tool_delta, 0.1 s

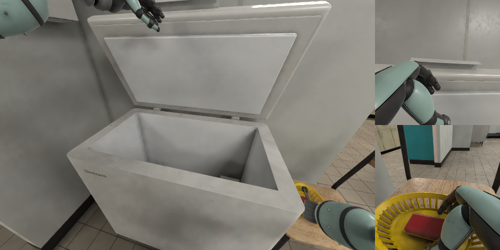R 620 713 365, 16 82 55, 96 0 -27, 42, tips 15 7 124, 15 86 125, 6 43 74, -10 40 66. L -93 -62 526, 75 60 28, -7 50 -87, 52, tips 15 -13 125, 21 -80 126, 4 -80 125, -13 -81 121. Camera 1191, 0 52 86, 100 0 0

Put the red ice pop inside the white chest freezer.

R499499502500500500500t500501500i500499500m500500500r500500500 L500500500500500500499t500500500i500501500m500500500r500500500
